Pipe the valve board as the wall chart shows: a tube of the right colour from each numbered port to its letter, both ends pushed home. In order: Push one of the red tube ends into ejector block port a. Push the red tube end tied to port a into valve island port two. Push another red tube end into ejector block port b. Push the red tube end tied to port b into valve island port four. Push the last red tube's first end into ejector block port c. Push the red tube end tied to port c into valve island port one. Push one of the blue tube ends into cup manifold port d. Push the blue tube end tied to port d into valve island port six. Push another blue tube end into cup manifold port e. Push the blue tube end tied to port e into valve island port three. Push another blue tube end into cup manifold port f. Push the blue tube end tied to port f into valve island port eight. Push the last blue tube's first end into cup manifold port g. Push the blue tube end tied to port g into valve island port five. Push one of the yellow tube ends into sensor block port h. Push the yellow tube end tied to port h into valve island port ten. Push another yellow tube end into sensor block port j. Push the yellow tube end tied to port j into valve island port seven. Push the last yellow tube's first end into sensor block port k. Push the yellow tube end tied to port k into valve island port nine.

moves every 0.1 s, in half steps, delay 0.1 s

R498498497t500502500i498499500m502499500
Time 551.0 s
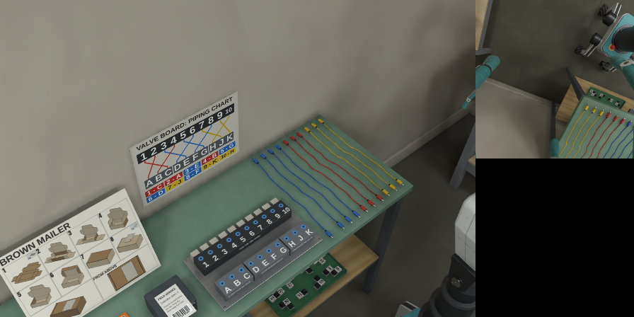C548 R705812576500600500414500449175t500404700i583548700m417548700e781743530

Rt500506500i494496501m506496501
Rt500524505i477487506m523487506
Rt500527506i476486506m524486506
Rt500527505i476486505m524486505
Rt500527502i476486502m524486502
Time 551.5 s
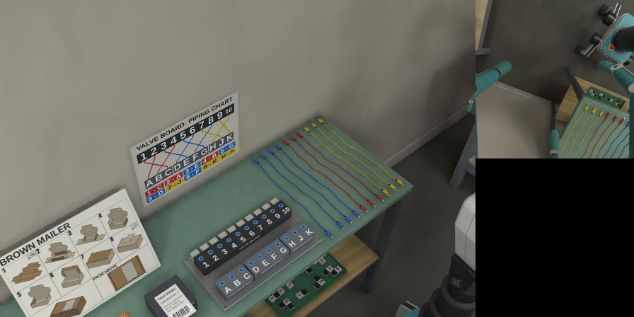C548 R705812576500600500414500449126t500430705i560534705m440534705e781743530

Rt500527501i476486501m524486501
Rt500527499i478488499m522488499
Rt500527497i484491498m516491498
Rt500527495i489494497m511494497
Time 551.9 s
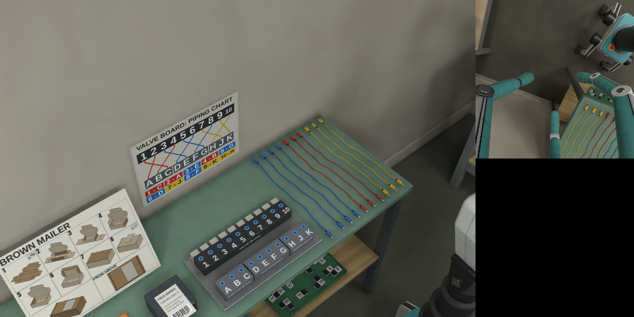C548 R705812576500600500414500449058t500465706i531518706m469518706e781743530

Rt500526493i492495496m508495496
Rt500525492i493496496m507496496
Rt500525490i494496496m506496496
Rt500524489
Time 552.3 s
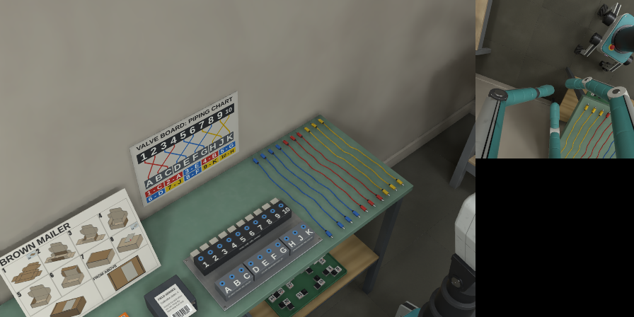C548 R705812576500600500414500449018t500500697i520511701m480511701e781743530

Rt500523487
Rt500522486
Rt500520485
R498494497t500519483
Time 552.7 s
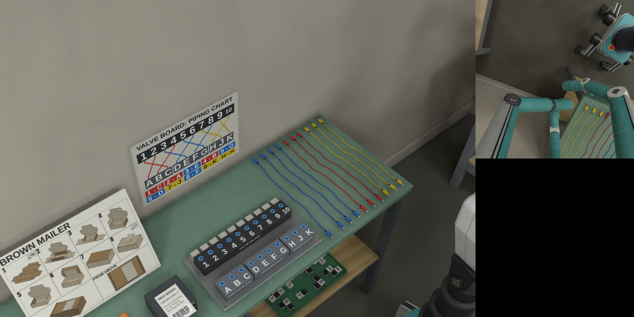C548 R705812576500600500414500449034t500532679i517510699m483510699e781743530

R497494495t500516483
Rt500512485
Rt500507489
hold
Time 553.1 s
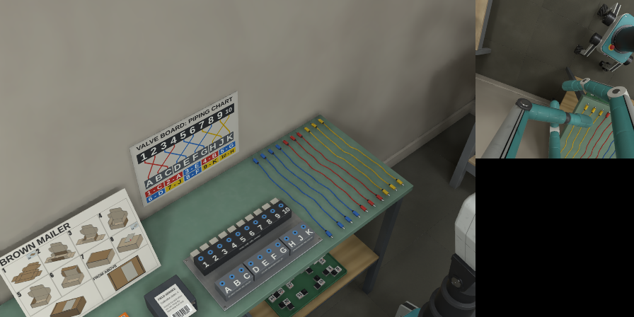C548 R705812576500600500414500449047t500550660i517510699m483510699e781743530

hold
hold
R498492497e501492494
R498478497e497458485
R498458497e493422476
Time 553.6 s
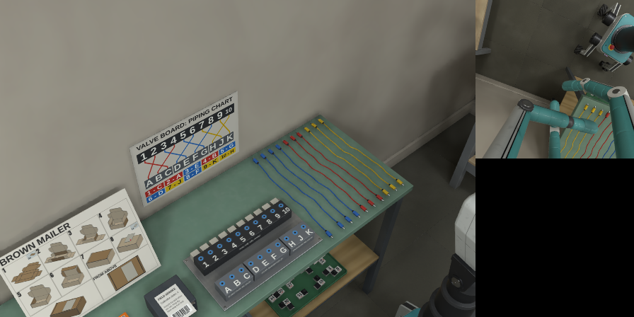C548 R705812576500600500414500449049t500553654i517510699m483510699e780743530

R498446497e488402472
R498446497e488402474
R499460498e487414477
Re491440482
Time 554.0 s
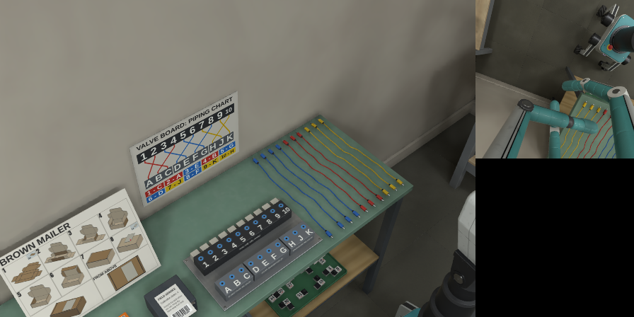C548 R705803576500600500414500449049t500554654i517510699m483510699e777723525

R499492498
hold
hold
hold
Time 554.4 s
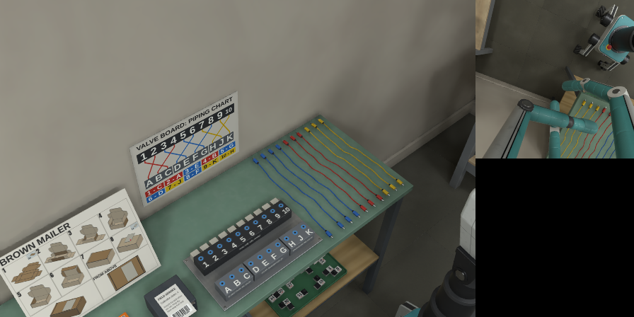C548 R705802576500600500414500449049t500554654i517510699m483510699e776719524

hold
B500501501
B502506508
B505515520
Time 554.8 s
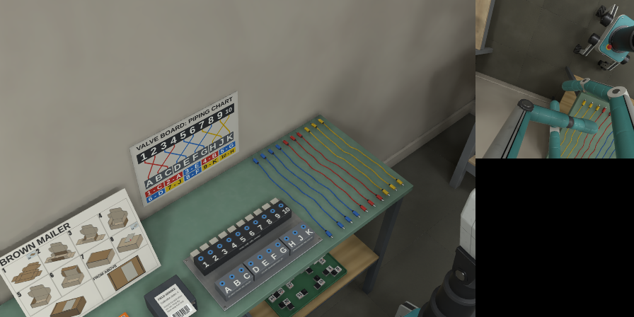C548 R704802576500600500414500448049t500554654i517510699m483510699e775719524

B509525533
B512535544
B514543555
B515550565
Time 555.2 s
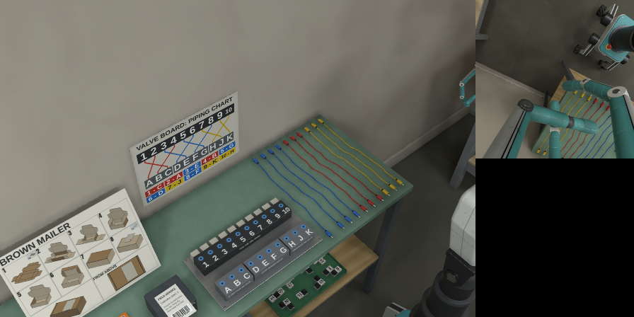C548 R681802577500600500420499440049t500554654i517510699m483510699e759718531

B516555572
B518558577
B518560580
B518561581
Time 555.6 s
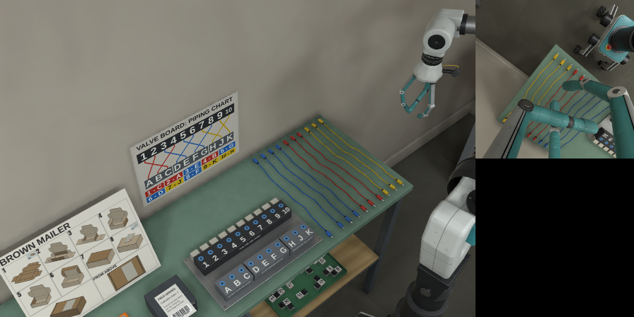C548 R624802569500600500436500423049t500554654i517510699m483510699e708717544

B518561580
B518558577
B516553571
B514547563
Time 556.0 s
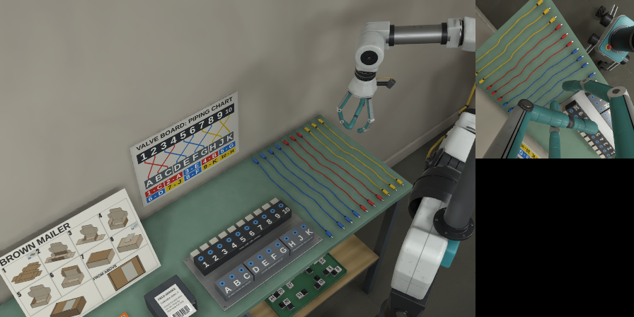C548 R575802551501600500455500411049t500554654i517510699m483510699e664718545

B512540553
B511532542
B508523530
B505513517
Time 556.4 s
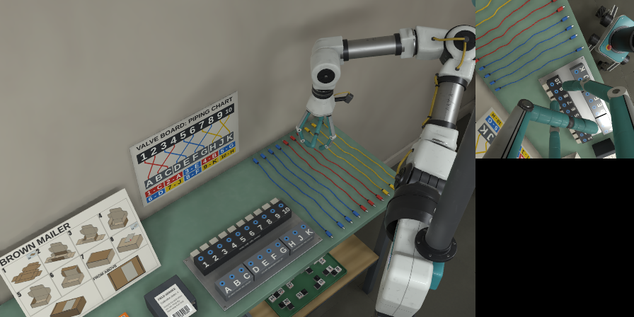C548 R549802535501600500466500406049t500554654i517510699m483510699e638719541

hold
hold
hold
hold
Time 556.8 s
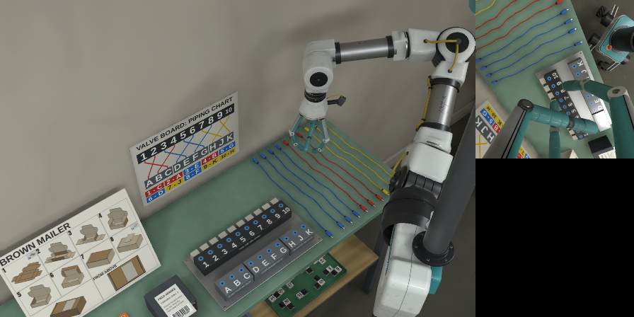C548 R548802535500600500467500405049t500554654i517510699m483510699e637719541

hold
hold
hold
hold
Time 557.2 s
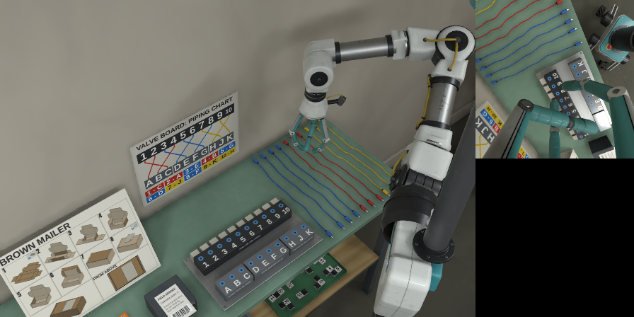C548 R548802535500600500467500406049t500554654i517510699m483510699e636719541

hold
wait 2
R502498499
R504502502497500499500
R509508511
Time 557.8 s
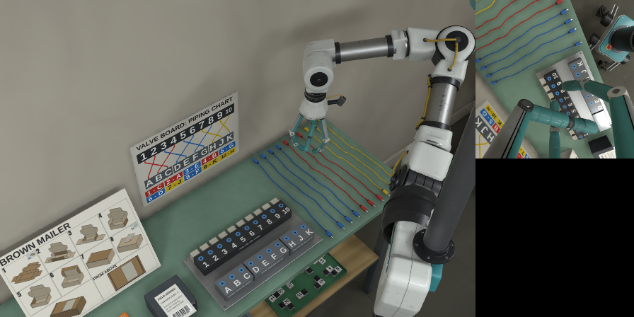C548 R548802534500600500467500406049t500554654i517510699m483510699e636719540

R515514519493498497500
R520522527491496497500
R527532533485494496500
R533542536483494497500
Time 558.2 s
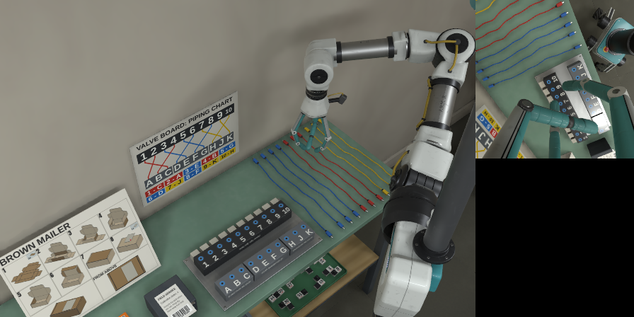C548 R551806539502600494469495405049t500554654i517510699m483510699e638724543

R540552538479492494500
R544562541478490496500
R547572538472486494500e519566521
R552584535471484495500e517574522
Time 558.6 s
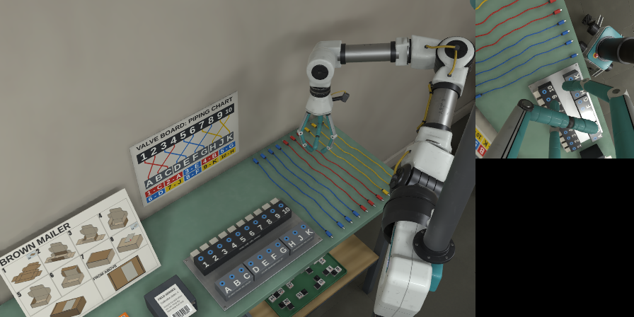C548 R557814544505598483473485405049t500554654i517510699m483510699e641730545

R555594528468482495500e511580524
R557604520468478495500e504582524
R557610510465474494500e495584525
R558614500463472495500e489584524
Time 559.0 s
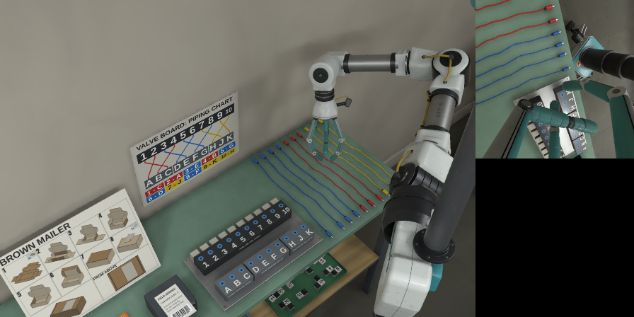C548 R568833548511592462485464408049t500554654i517510699m483510699e643747550

R558614493462470497500e484586523
R558614486463468498500e480584520
R554610481463466498500e473582520
R554606476463464498500e462576523
